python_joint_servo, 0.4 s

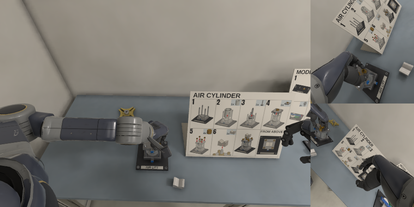R joints 80 69 -56 116 85 -92 -2, 402 -292 290, 0 0 -100, 87 50 0, 34, tips 15 22 125, 23 71 125, 6 71 125, -10 41 66, -21 39 60. L joints 49 73 -103 122 37 -66 59, 413 87 130, 0 0 -100, -92 39 0, 9, tips 16 -30 124, 16 -64 125, 7 -44 67, -10 -41 60, -22 -39 54. Torso joints 654. Base. Head 15 45. Camera 111 21 667, 68 18 -71, 26 -97 0
right.servo_j([1.394, 1.213, -0.972, 2.020, 1.489, -1.607, -0.037])
right.gripper.move(0.034)
right.move_thumb(0.015, 0.022, 0.125)
right.move_index(0.023, 0.071, 0.125)
right.move_middle(0.006, 0.071, 0.125)
right.move_ring(-0.010, 0.041, 0.066)
right.move_little(-0.021, 0.039, 0.060)
left.servo_j([0.859, 1.274, -1.805, 2.127, 0.654, -1.159, 1.030])
left.gripper.move(0.009)
left.move_thumb(0.016, -0.030, 0.124)
left.move_index(0.016, -0.064, 0.125)
left.move_middle(0.007, -0.044, 0.067)
left.move_ring(-0.010, -0.041, 0.060)
left.move_little(-0.022, -0.039, 0.054)
torso.move(0.654)
base.move(0.000, 0.000, 0.000)
head.move(0.263, 0.787)

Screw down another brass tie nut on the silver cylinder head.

right.servo_j([1.396, 1.209, -0.974, 2.022, 1.486, -1.606, -0.038])
right.move_ring(-0.010, 0.041, 0.065)
left.servo_j([0.541, 1.098, -1.679, 2.058, 0.454, -1.824, 1.697])
left.gripper.move(0.011)
left.move_thumb(0.015, -0.029, 0.124)
left.move_index(0.015, -0.064, 0.125)
left.move_middle(0.006, -0.043, 0.072)
left.move_ring(-0.010, -0.040, 0.065)
left.move_little(-0.021, -0.039, 0.058)
torso.move(0.655)
head.move(0.263, 0.784)
